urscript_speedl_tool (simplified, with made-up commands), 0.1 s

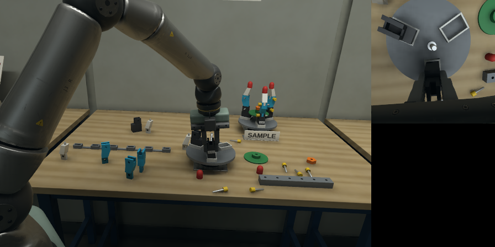R 89 377 760, 11 99 6, 99 -11 -4, 23. Base. Camera 465, 1 37 93, 100 -3 0

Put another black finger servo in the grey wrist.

speedl(in_tool([0.010, 0.000, 0.010, 0.16, -0.08, 0.00]), a=5)
rq_move(255)
set_base([0.000, 0.000, 0.00])
